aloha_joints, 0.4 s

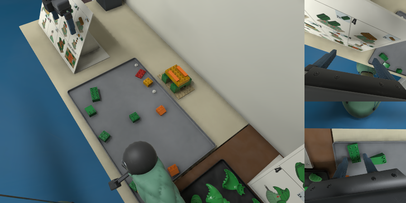R joints 47 49 -67 135 -118 100 72, 507 -155 828, 0 0 -100, -8 100 0, 46. L joints 67 73 -64 114 85 -97 39, 671 466 996, 0 0 -100, 0 -100 0, 110. Torso joints 665. Camera 383 -284 1594, 41 35 -84, 71 -70 5
[1.171, 1.267, -1.109, 1.982, 1.492, -1.685, 0.683, 1.00, 0.825, 0.864, -1.172, 2.351, -2.053, 1.742, 1.264, 0.41, 0.665]

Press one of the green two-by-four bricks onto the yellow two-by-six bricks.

[1.171, 1.267, -1.109, 1.983, 1.492, -1.685, 0.684, 1.00, 0.818, 0.866, -1.177, 2.344, -2.064, 1.733, 1.256, 0.41, 0.665]
